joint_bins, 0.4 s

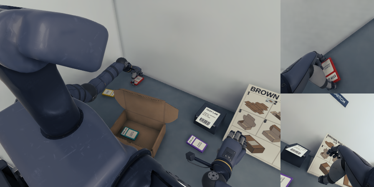R joints 24 68 -73 126 -47 -62 114, 481 -256 983, 68 6 -73, 73 -8 68, 79, tips 15 0 124, 21 94 125, 4 94 125, -13 95 122, -27 93 108. L joints 40 25 -9 48 32 -52 -11, 683 420 864, 0 0 -100, -100 -4 0, 56, tips 15 1 125, 15 -96 126, 6 -44 72, -10 -40 64, -21 -39 58. Torso joints 806. Base. Camera 3 -264 1655, 51 51 -69, 64 -76 -9

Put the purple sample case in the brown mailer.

165 98 125 131 231 112 56 211 128 128 128 128 128 128 128 128 128 128 128 128 128 128 128 129 135 129 157 126 101 140 108 128 125 127 128 131 127 128 128 124 128 128 125 129 128 126 128 128 128 128
